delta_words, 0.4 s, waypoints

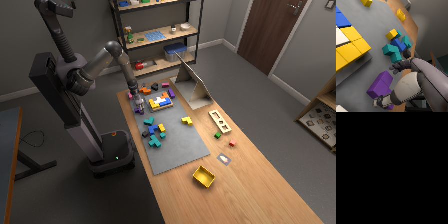R -210 947 851, 0 100 0, 38 0 -93, 69, tips 12 -1 105, 20 80 106, 5 80 105, -8 34 55. Base. Camera 1820, -1 76 65, 100 1 0

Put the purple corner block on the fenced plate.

R down 16 ccw 1 open 1t500500500i500500500m500500500r500500500 B500500500
